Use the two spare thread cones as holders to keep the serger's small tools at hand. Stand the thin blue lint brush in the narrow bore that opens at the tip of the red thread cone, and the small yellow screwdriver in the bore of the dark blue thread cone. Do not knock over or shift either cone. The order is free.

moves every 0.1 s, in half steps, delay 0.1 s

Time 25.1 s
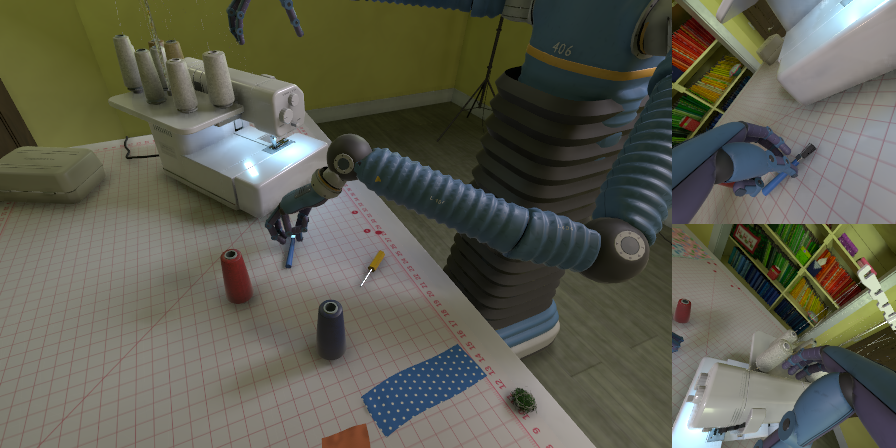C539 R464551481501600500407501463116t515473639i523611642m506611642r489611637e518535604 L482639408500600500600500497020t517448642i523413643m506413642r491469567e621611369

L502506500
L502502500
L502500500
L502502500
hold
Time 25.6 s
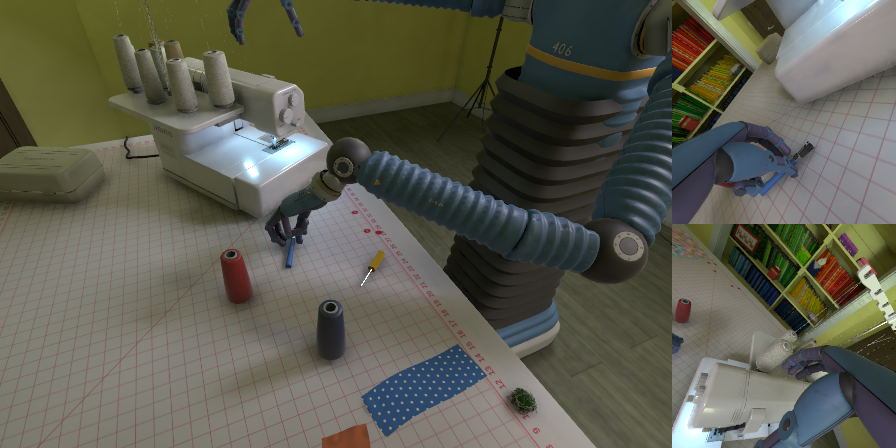C539 R464551481501600500407501463116t515473639i523611642m506611642r489611637e518535604 L482641408500600500600500497020t517448642i523413643m506413642r491469567e621612370

L502500500
L502498498
hold
L502498498
L502500498
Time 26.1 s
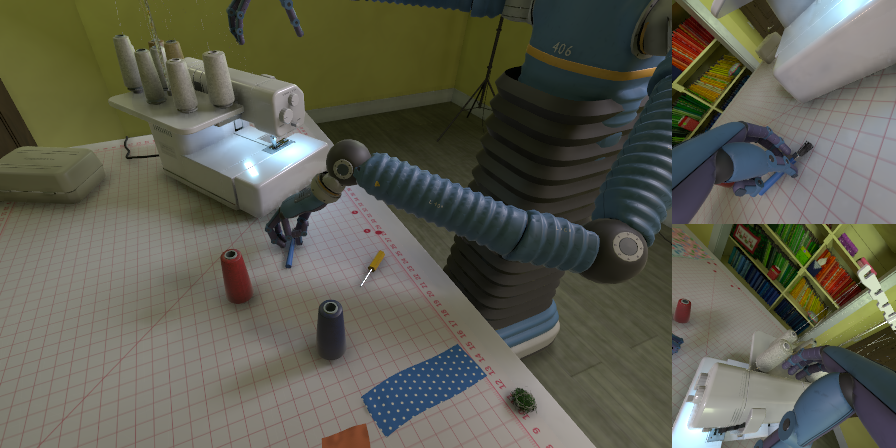C539 R464551481501600500407501463116t515473639i523611642m506611642r489612637e518535604 L482642408500600500600500497020t517448642i523413643m506413642r491469567e621612370

hold
L502500500
L502500500
L504500501
L504502501i500498499
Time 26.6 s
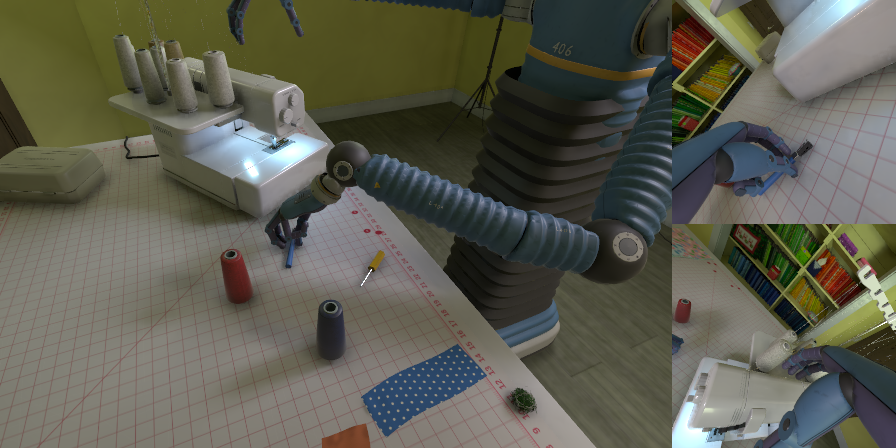C539 R464551481501600500407501463116t515473639i523611642m506611642r489612637e518535604 L482642408499600500600501497020t517448642i523413643m506413642r491469567e621613370

L502496500i501498499
L502496500m501499500
Li501500500
Li500501501
hold
Li499501500m499500500
Lr500502499
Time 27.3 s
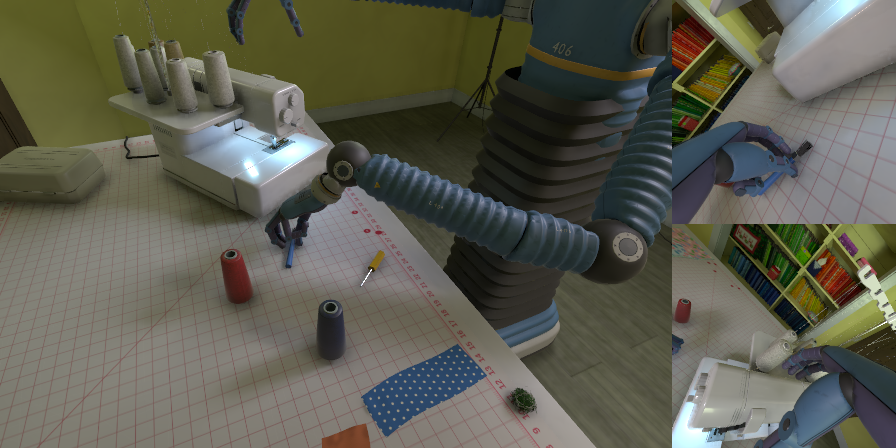C539 R464551481501600500407501463116t515473639i523611642m506611642r489611637e518535604 L482642408499600500600501497021t517448642i523412642m506412642r491469567e621613370

Li501505500m500504500r500501498
hold
Li501504500r500500498
Li500504500m500504500r500501498
Li500504500
Li500504500m500504500r500501498
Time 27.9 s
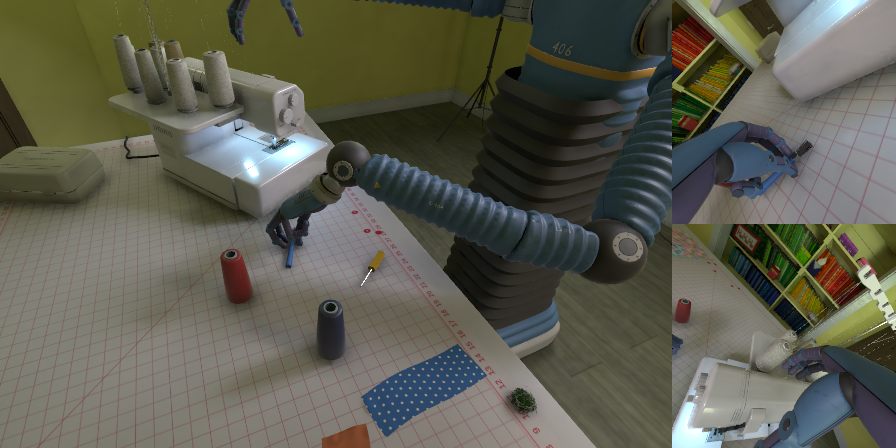C539 R464551481501600500407501463116t515473639i523611642m506611642r489612637e518535604 L482642408499600500600501497016t517448642i524418642m506416642r491470564e621613370

Li500504500m500503500
Li499504500m500503500r500501498
Li499504500m500503500
Li499503500m500503500
Lt501498499i499504500m500503500
